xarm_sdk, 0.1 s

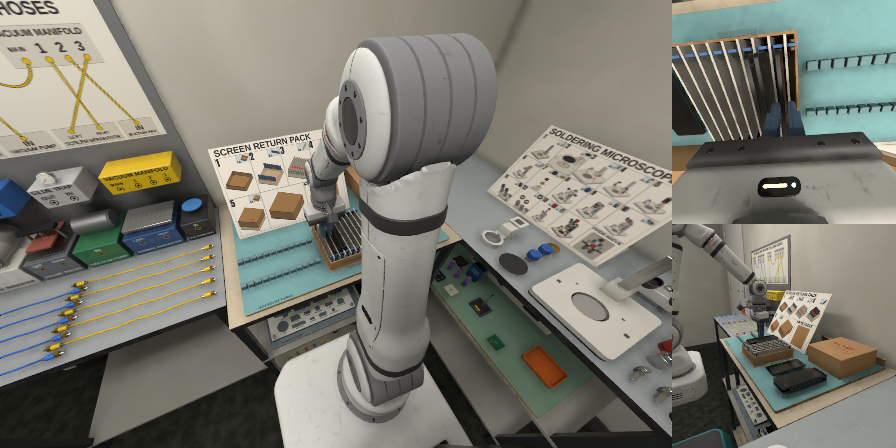R 438 -34 84, 0 -2 -100, 0 100 -2, 10. Base. Head -23 46. Camera -2 119 612, 64 -27 -72, -39 -92 0
arm.set_servo_cartesian([438.3, -33.9, 84.2, -178.9, -0.1, 179.8])
arm.set_gripper_position(77)
base.move(0.0, 0.0, 0.0)
head.move(-22.9, 46.4)

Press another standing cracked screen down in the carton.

arm.set_servo_cartesian([438.4, -33.9, 93.0, -178.9, 0.0, 179.8])
